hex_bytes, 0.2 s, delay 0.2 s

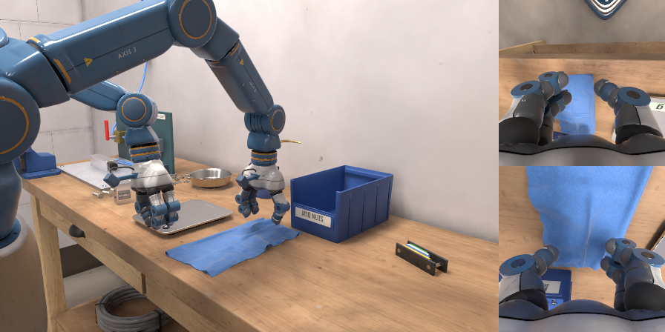R 31 322 919, -2 100 2, -74 -3 67, 56, tips 0 -41 116, 15 38 117, -15 38 117. L -192 290 794, 14 98 -15, -66 21 72, 30, tips 0 27 116, 15 -26 117, -15 -25 117. Camera 385, 0 23 97, 100 0 0

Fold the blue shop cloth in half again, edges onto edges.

8638177B98058146337E4800800800800800800800800800800800800800800800BC3800800800800800800800800800
